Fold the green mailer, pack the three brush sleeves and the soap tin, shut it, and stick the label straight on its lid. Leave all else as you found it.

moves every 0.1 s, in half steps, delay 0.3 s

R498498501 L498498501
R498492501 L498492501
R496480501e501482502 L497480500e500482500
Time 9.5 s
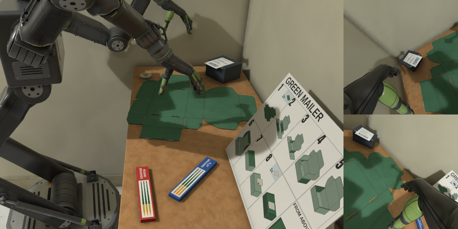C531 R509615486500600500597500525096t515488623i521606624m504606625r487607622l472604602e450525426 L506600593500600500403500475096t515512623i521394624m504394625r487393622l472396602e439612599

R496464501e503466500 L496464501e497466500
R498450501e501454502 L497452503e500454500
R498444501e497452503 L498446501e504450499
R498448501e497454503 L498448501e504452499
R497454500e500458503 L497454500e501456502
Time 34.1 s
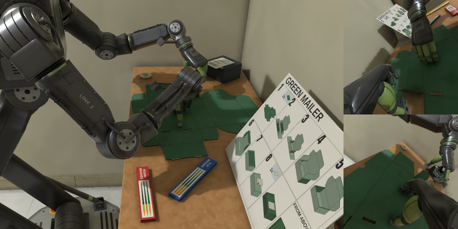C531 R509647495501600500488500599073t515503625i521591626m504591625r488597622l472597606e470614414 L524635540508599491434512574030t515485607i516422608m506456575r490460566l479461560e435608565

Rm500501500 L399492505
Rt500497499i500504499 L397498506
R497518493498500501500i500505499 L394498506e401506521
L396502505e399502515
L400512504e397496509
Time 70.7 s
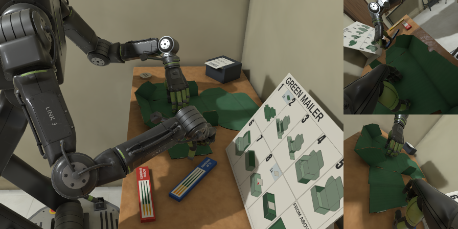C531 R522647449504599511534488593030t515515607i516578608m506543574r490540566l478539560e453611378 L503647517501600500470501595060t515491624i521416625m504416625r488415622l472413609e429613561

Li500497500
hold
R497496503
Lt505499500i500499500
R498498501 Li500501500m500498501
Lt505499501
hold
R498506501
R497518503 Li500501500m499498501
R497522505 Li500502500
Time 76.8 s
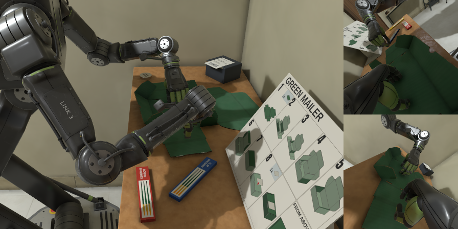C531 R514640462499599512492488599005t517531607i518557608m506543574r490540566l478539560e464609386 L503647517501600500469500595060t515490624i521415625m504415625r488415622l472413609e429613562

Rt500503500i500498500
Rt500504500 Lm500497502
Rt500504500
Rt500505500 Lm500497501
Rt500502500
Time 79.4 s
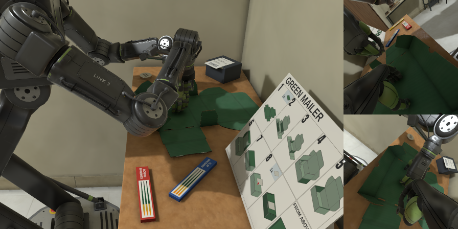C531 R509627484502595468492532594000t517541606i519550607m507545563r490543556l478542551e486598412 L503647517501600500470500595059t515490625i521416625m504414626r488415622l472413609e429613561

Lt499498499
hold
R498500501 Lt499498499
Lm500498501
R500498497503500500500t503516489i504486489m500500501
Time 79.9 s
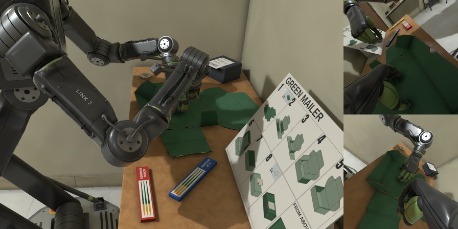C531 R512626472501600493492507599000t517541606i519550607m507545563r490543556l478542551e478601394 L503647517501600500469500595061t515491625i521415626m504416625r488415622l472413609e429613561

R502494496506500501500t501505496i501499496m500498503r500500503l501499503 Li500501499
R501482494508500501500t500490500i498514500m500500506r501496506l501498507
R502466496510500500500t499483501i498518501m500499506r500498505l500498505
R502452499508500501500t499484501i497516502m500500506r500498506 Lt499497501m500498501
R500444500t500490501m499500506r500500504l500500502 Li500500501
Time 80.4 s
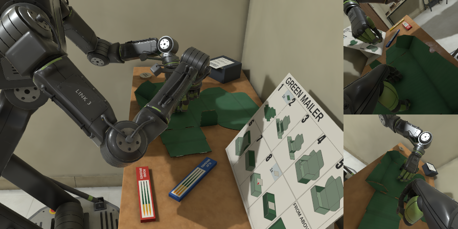C531 R512626472500600495492505600000t517541606i519551607m507544564r490543557l478541552e477601393 L503647517501600499470501595061t515491624i521415626m504415625r488415622l472413609e428613562

R498456501t500496500r500499503
R500478503i500501500r500500502
Rm500500501l501500501
R500500500
hold
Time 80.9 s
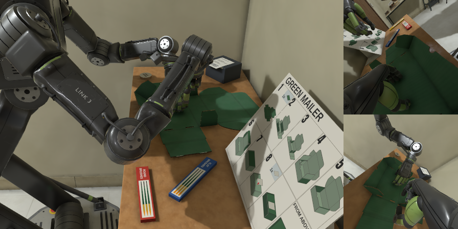C531 R512615471500600500492500600017t517525606i517569608m506543573r490540565l478540558e480598392 L503647517501600500470500595060t515491624i521416625m504415625r488415622l472413609e429613562

R504512489502504499500t499492501i499508500
R512532470504512499500 L494520502m500499501
R518552452507520499500 L494522502
R520568440510526500500 L496524501i500500499
R523576433512530498500 Lt499498500
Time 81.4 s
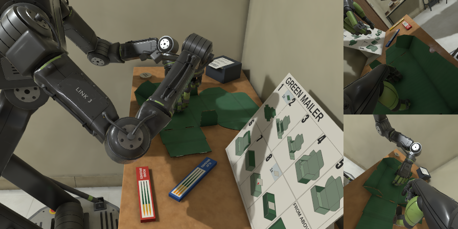C531 R512615471500600501493499600021t517522607i517572608m506544574r490540566l479540559e479599392 L503647517501600500470501595060t515491624i521416626m504415625r488415622l472413609e429613561

R524580431512530498500 L494526502
R521582447509522498500
R516584472504512499500
R508574491500506500500 Lt499496500
R501556502 Li500500501m499497501
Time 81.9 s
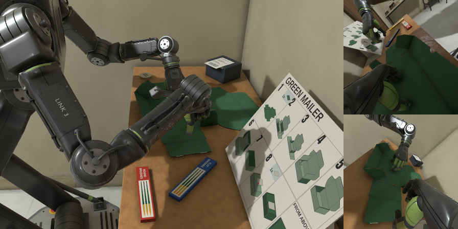C531 R517631457502600509514491599030t516516607i516578608m506544574r490540566l479540559e463604377 L503647517501600500470500595061t515492624i521416625m504416625r488415622l472413609e429613561

R498534504
R499520506 Lt499495501
R499510506
R500506503500500500500 Lm500497501
R499506506
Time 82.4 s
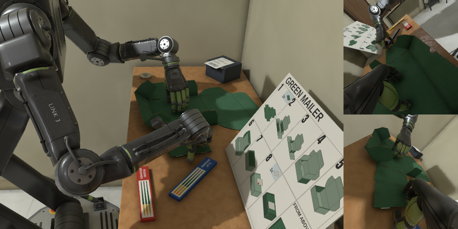C531 R520651451503599512523488597030t516516607i516578608m506544574r490540566l479540559e457608377 L503647517501600500470500595061t515492624i521416625m504416625r488415622l472413609e429613561

R499504511 Lt500496500i501500500
R499504514
R498504510t501500500
R496504508
R496504511
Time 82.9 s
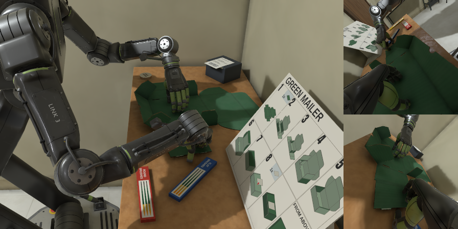C531 R520651452503599511523488597030t515516607i516578608m506544574r490540566l479540559e457608378 L503647517501600500469500595061t515491625i521415625m504416625r488415622l472413609e429613561

R496504514
Lt500495499i501501500
Rt502500499
Rt502501499 Lm499497502
Lt500494500
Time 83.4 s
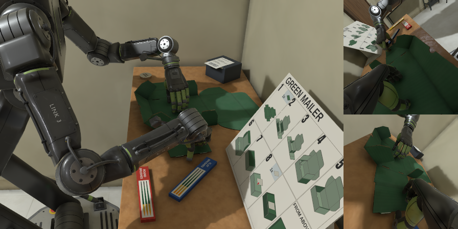C531 R520651453503599511523489597031t515515607i516578608m506544574r490540566l479540559e457609378 L503647517501600500469500595061t515491625i521415625m504416625r488415622l472413609e429613561

Rt503501499
Li501500501m499496502
R496502508 Lt500493501i500500501
R496500508
R495496509t503501499
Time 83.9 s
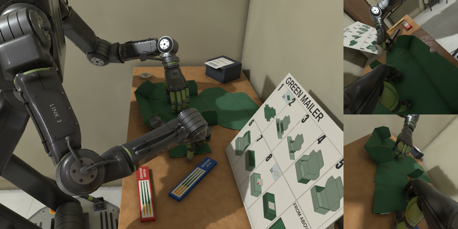C531 R519651453503599511523488597031t515515607i516578608m506544574r490540566l479540559e457609378 L503647517502600499470501595061t515492624i521416625m504416625r488415622l472413609e429613561

R496492511
R496484514t504501499 Lt500493500
R494476515
R494472518 Lm500495501
R492470522 Li500500499
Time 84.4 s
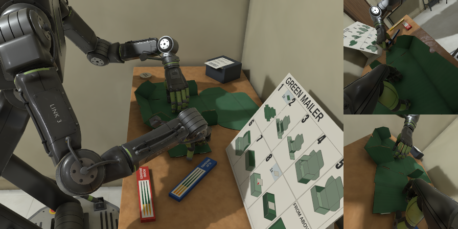C531 R519651453503599511522488597030t515515607i516578608m506544574r490540566l479540559e457609378 L503647517501600499470501595060t515492624i521416626m504416626r488415622l472413609e429613562

R489468527501498502500t505502499
R487470531501492502500
R485474535501486502500 Lt500493500
R482480541501480502500
R480488542501472502500t505503498 Lm499495501
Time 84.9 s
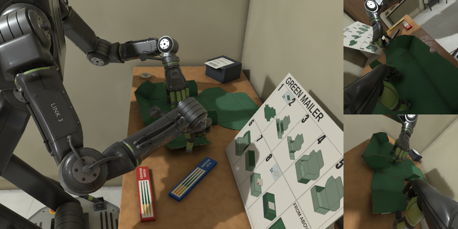C531 R519644455504599511522488597031t515515607i516578608m506544574r490540566l479540559e459607378 L503647517501600500470501595061t515491624i521415625m504416625r488415622l472413609e429613562

R479506538500468503500 Lt500492500
R484514528500476503500
R494506512501488502500
R500502500t499499500 Li499501501
R501498492500494500500 Lt500494501m499497502
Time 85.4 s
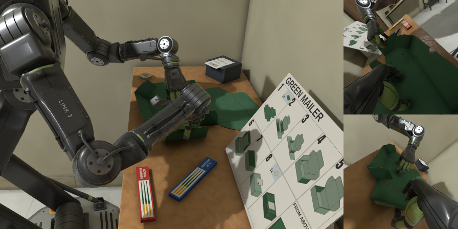C531 R515639464501599511500489599028t519518606i516578608m506544574r490540566l479540559e465607383 L503647517501600500470500595060t515490624i521415625m504414625r488415622l472413609e429613562

R502496490500494500500t498498500
R502496496500496500500t498498500 Lt501494500m500497501
L496526501
Rt498499500 Lm500497501
Lt501495500
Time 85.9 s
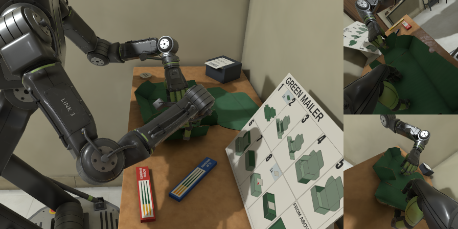C531 R514640464499599512492488599029t519517607i516578608m506544574r490540566l479540559e466606384 L503647517501600500470500595060t515490625i521416626m504415625r488415622l472413609e429613562

Rt498499499 Lm500498501
hold
R503500500
hold
Rt499500499 Li500500499
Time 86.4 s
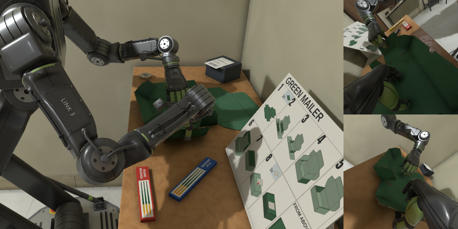C531 R514639464499599512492488599030t516515607i516578608m506544574r490540566l479540559e466606384 L503647517501600500470501595060t515491624i521416626m504415625r488415622l472413609e429613562

hold
hold
Rt500499500i500496500 Li500499500
Rt501500500
Ri501495499
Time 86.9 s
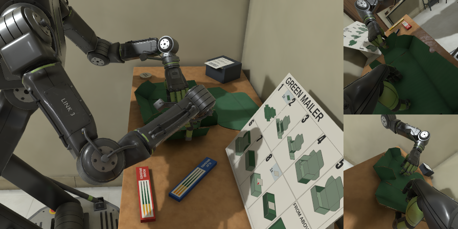C531 R514640463499599512492488599030t515516607i516578608m506544574r490540566l479540559e466606384 L503647517501600500470500595060t515491624i521416625m504415625r488415622l472413609e429613561

Ri501495500
Ri501495500
Ri500495500 Li500500501
Ri500495500 Lt500494500
Ri501495500
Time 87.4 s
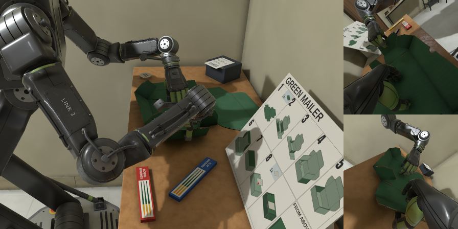C531 R514640463499599512492488599027t516515607i517571608m506544574r490540566l479540559e466606384 L503647517501600500470500595060t515491624i521416625m504415625r488415622l472413609e429613561

Ri501495500 Li500499500
Ri501495500
Ri500495500
Ri500495500
Ri500495500
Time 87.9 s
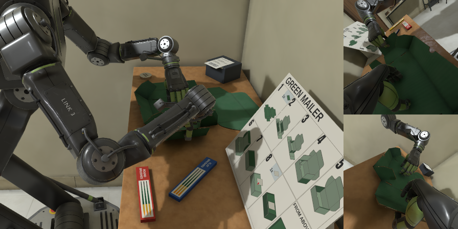C531 R514640463499599512492488599024t516515607i518564608m506544574r490540566l479540559e466606384 L503647517501600500470501595060t515491624i521416626m504415625r488415622l472413609e429613561

Ri501495500
Ri501495500 Lm499498501
Ri501495500
hold
Rt500505499i500497497m500500499r500500499
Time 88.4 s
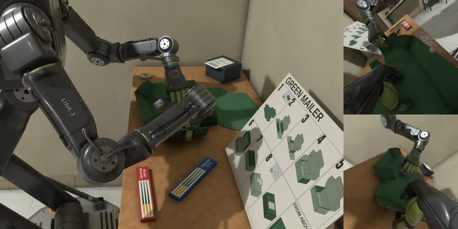C531 R514640463499599512492488599020t516515607i519557608m506543574r490540566l479540559e466606384 L503647517501600500470500595060t515491624i521416625m504415625r488415622l472413609e429613561

Rt501513497i502492493m500500497r500500497l500500498
Rt502519495i503487489
Rt502518495i502487491m500500497r500500497l501500497
Rt502514496i502490496m500500497r500500497
R501500504t502518493i502489496m500500497l501501498 Li500498500
